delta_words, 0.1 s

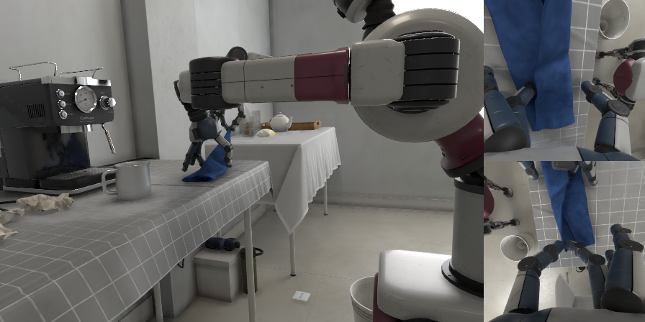R -43 60 1157, -13 96 -24, -92 -3 39, 0, tips 0 -9 145, 23 78 145, 0 7 148, -23 78 145. L -83 164 1009, 26 95 17, 89 -17 -43, 55, tips 0 37 145, 23 -102 129, 0 -36 147, -23 -103 129. Camera 948, -1 16 99, 100 5 0

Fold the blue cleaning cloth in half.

R right 0t500527484i500500500m500460472r500500500 L left 10 up 1 near 9 close 10t500495500i500500500m500505500r500501500
